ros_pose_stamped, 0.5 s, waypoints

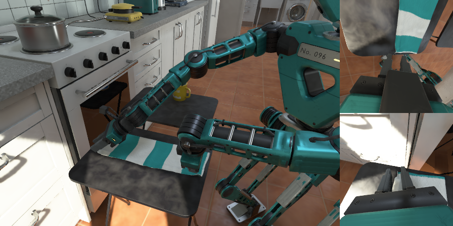R 734 -324 620, 70 -33 -63, -40 -92 4, 26. L 476 -38 674, -28 -30 -91, -64 -65 41, 26. Camera 756 357 1160, -37 -76 -53, -90 43 1
right_pose: {position: {x: 0.7337, y: -0.3244, z: 0.6195}, orientation: {x: 0.885, y: -0.176, z: 0.417, w: 0.105}}
right_gripper: {position: 0.0263}
left_pose: {position: {x: 0.4761, y: -0.0377, z: 0.6735}, orientation: {x: 0.905, y: -0.371, z: -0.074, w: 0.194}}
left_gripper: {position: 0.0260}

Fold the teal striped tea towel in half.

right_pose: {position: {x: 0.7333, y: -0.3237, z: 0.5993}, orientation: {x: 0.885, y: -0.176, z: 0.418, w: 0.106}}
left_pose: {position: {x: 0.4760, y: -0.0378, z: 0.6735}, orientation: {x: 0.905, y: -0.371, z: -0.074, w: 0.194}}
